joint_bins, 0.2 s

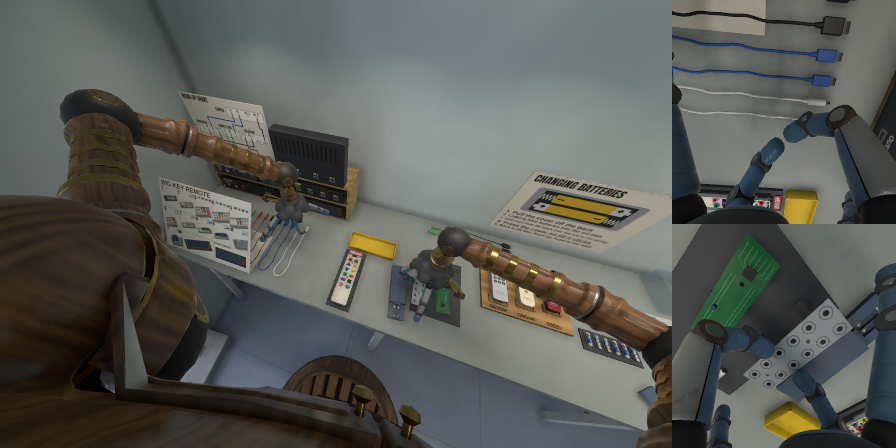R joints 51 67 -109 117 61 -83 -21, 534 -149 47, 0 3 -100, -3 100 3, 38, tips 0 -28 163, 132 0 168, 0 29 163, -132 0 168. L joints 57 99 -127 108 87 -52 -81, 594 382 79, -1 0 -100, 64 77 -1, 7, tips 0 13 163, 146 0 158, 0 -13 163, -146 0 158. Torso joints 400. Base. Head 20 52. Camera 108 26 838, 58 21 -79, 34 -94 0

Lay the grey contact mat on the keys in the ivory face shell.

116 124 132 127 127 123 138 30 128 128 128 128 128 128 128 128 128 128 128 128 128 128 128 128 128 128 128 9 128 128 128 128 128 128 128 128 128 128 128 128 128 128 128 128 128 128
